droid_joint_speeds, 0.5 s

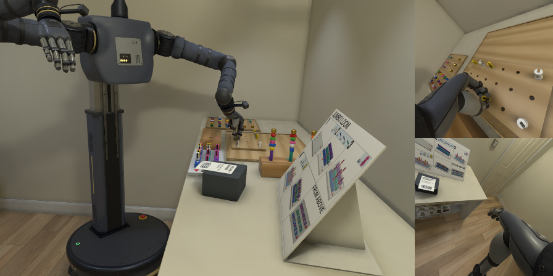R joints 67 97 -48 130 78 -77 46, 415 -400 351, 0 0 -100, 98 -18 0, 96, tips 15 -30 113, 21 123 113, 4 124 114, -13 124 110, -29 118 91. L joints 66 55 -98 105 51 -100 154, 436 368 40, 0 0 -100, 12 -99 0, 3, tips 15 -38 124, 24 -55 126, 6 -57 125, -10 -40 63, -21 -40 56. Torso joints 749. Base. Camera 1311 -761 410, -66 70 -26, 72 69 4

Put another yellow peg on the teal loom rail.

[0.00, 0.00, 0.00, 0.00, 0.00, 0.00, 0.00, 0.00, 0.000, 0.000, 0.000, 0.000, 0.000, 0.000, 0.000, 0.000, 0.000, 0.000, 0.000, 0.000, 0.000, 0.000, 0.000, 0.15, 0.09, 0.07, 0.22, 0.06, -0.17, -0.13, 1.00, 0.000, 0.002, 0.000, 0.000, 0.000, 0.000, 0.000, 0.000, 0.000, 0.000, -0.002, -0.007, 0.000, -0.002, -0.006, 0.001, 0.000, 0.000, 0.000]
